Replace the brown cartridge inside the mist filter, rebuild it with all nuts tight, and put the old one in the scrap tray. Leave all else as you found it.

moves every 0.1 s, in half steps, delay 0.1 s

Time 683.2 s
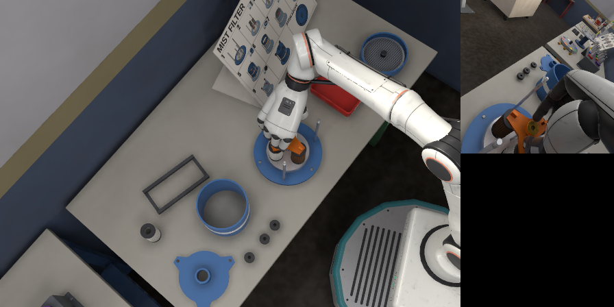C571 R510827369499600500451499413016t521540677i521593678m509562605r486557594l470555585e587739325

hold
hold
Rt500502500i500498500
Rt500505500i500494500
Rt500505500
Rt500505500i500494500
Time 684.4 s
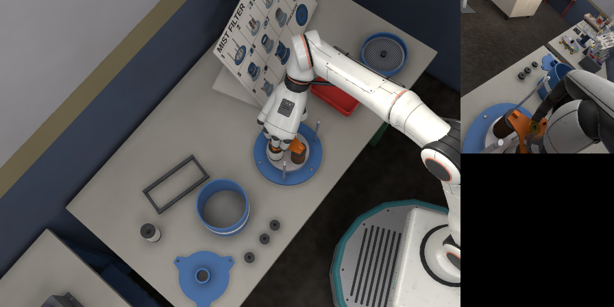C571 R510828368499600500451500413009t521545676i522587678m509562601r486557590l470556581e587739325

Rm500500496r500501496
Rm500500496r500501496l500501497
Rm500500496r500501496l500501497
Rm500500496r500501496l500501497
Rm500500496r500501496l500501497
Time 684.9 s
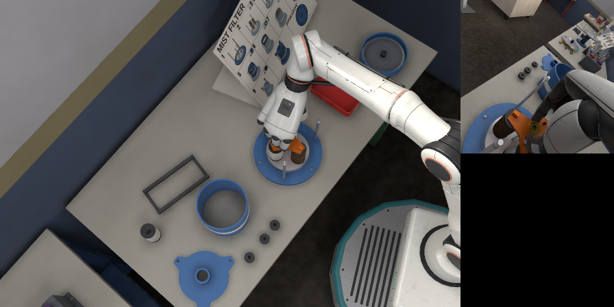C571 R510828368499600500451500413009t521545677i522587678m509563595r486558584l470558576e587739325

Rm500500496
Rm500501496r499502498l500501498
hold
hold
Rr500502499
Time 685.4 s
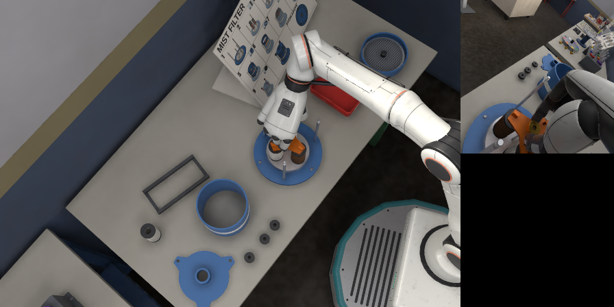C571 R510828368499600500451500413009t521545677i522587678m509564589r486561580l469559572e587739325

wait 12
Rt501506498i501494498
Rt500501500i500499500
Rt500499500i500501500
Rt500498500i500501500
Rt500498500i500502500
Rt500497500i499502500
Rt500498500i499502500
Ri499502500m500498504r500498503l500499502
Rm500499506r500496505l500499505
Rm500499511r500497509l501496506
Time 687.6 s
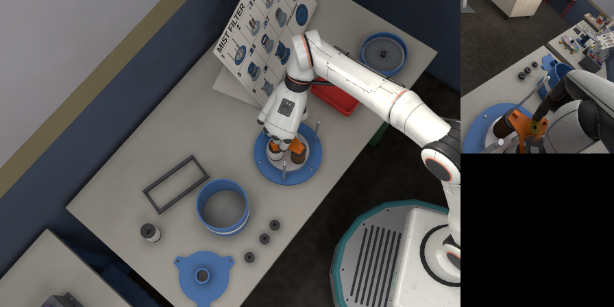C571 R510828369499600500451500413015t521541677i521592679m509562592r486559582l469558574e587739325

Rm500500509r500499506l501498507
Rm500500505r500500503l500500505
Rm499500503r500500503l500501504
Rm499500503r500500503
Rr500500503l501500502
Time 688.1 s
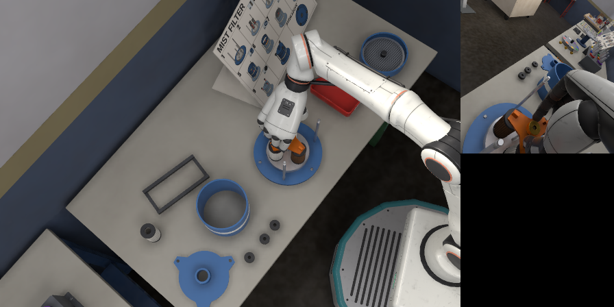C571 R510828368499600500451500413015t521541676i521593679m509562602r486557590l469556583e587739325

Rm500500503r500500503l501499502
Rm500500503r500500503
hold
hold
R502498499500506500500
R502498499500522500500
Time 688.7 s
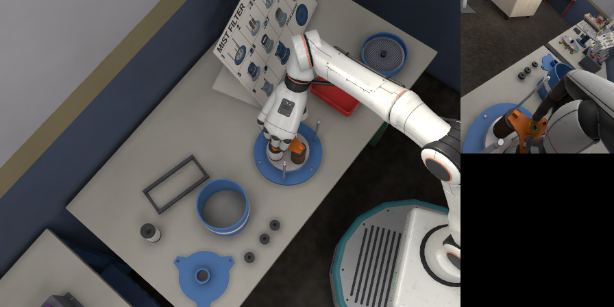C571 R510828368500600500449500414015t521541676i522593679m509561605r486557594l470555585e588739324

R502498499500534500500
R502496499499538502500
R501498498501538502500
R501498498502538501500
R502496499502538501500
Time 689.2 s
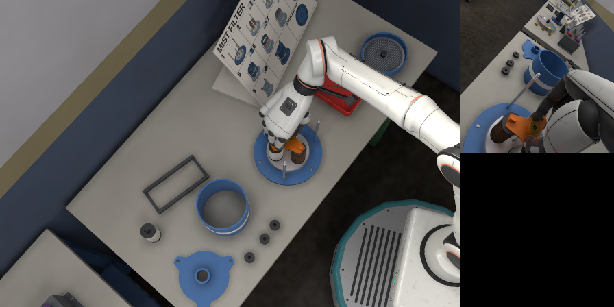C571 R510828368500600500423500436015t521541676i522592679m509561605r486557594l470555585e594734318

R502496499501538502500
R502498499501538502500
R502498499501538502500
R501498498501538502500
R501498498502538501500
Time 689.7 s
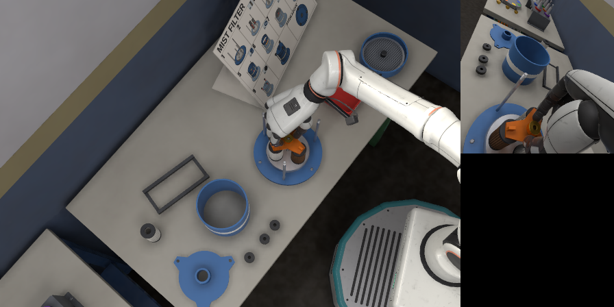C571 R509828368500600499405500468015t521541677i522592679m509561605r486557594l470555585e601730310

R501496496502538501500
R501498496502536501500
R502498499502534501500
R502498501502522501500
hold
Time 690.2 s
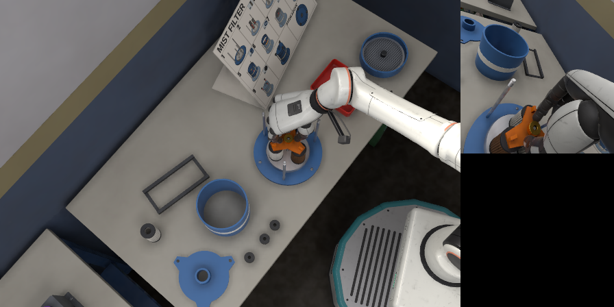C571 R509828368500600500400500499015t521541677i522592679m509561605r486557594l470555585e606728303

hold
hold
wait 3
Rt500505500i500493500
hold
Ri501493499
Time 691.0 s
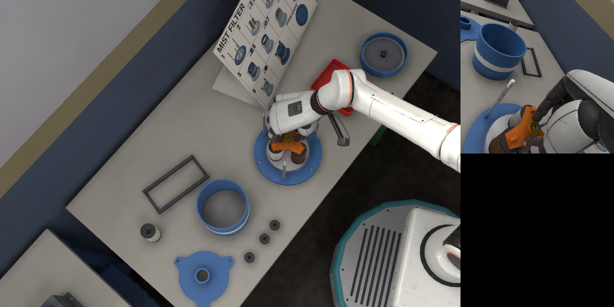C571 R509828368500600500400500499010t521544677i522588679m509561605r486557594l470555585e607727302

Rt501500500
Rt500504499i501493498m500500499r500500499l500500499
Rt501508498i501490497m500500496r500500496l500500496
Rt501510497i502488496m500499495l501501496
Rm500500495r500500496l501501496
Ri502489497m500500495r500500496l501501496
Rm500500495r500500496
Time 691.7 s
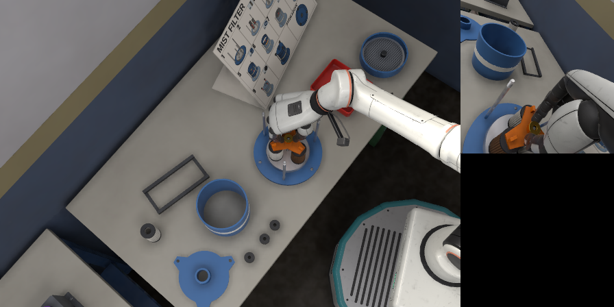C571 R509828368500600500400500499008t522545676i523586678m509562599r486557588l470557579e607727302

Rm500500496r500501496l500501497
Rm500500496r500501496l500501497
Rm500500496r500501496l500501497
hold
Rm500500496r499501497l500501497
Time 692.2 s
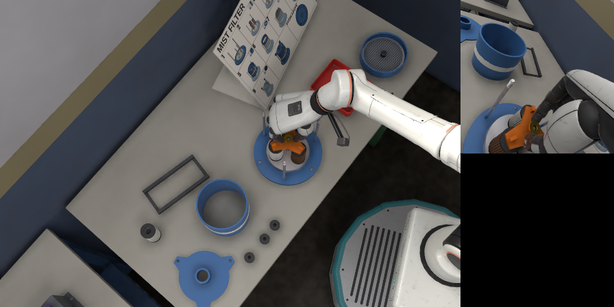C571 R509828368500600500400500499008t522545676i523586678m509562593r486558583l470558575e607727302

hold
Rm500501497r499502498l500501498
hold
hold
Rm500501499r500502499
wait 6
R501498498500496500500
